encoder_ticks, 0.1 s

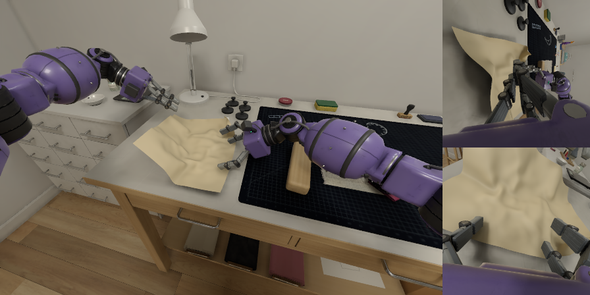R joints 96 43 -65 76 -58 46 -70, 667 148 20, 0 84 -54, 98 11 17, 128. L joints 96 77 -64 47 -34 81 6, 735 353 138, 26 -77 -58, 18 -55 81, 4. Torso joints 392. Camera 196 23 428, 75 21 -63, 26 -96 0
3135,2539,1309,2911,1383,2567,1249,128,3143,2927,1321,2581,1667,2966,2113,4,392

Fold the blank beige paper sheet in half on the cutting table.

3132,2535,1307,2904,1386,2572,1252,128,3128,2911,1312,2638,1674,2904,2121,7,393
